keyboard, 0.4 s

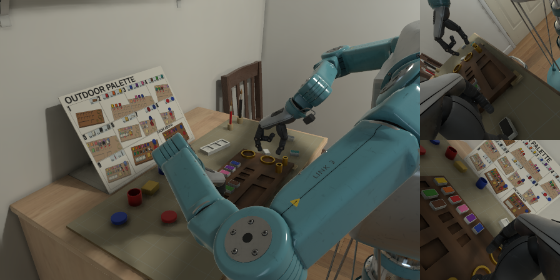R 182 465 855, 0 100 0, -93 0 36, 25, tips 15 20 124, 15 75 125, 6 43 74. L 5 497 605, 0 100 0, -56 0 -83, 24, tips 15 -20 124, 15 -74 125, 6 -44 74. Base. Camera 554, 0 45 89, 100 0 0

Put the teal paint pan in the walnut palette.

R> d64 f7 w60 q5
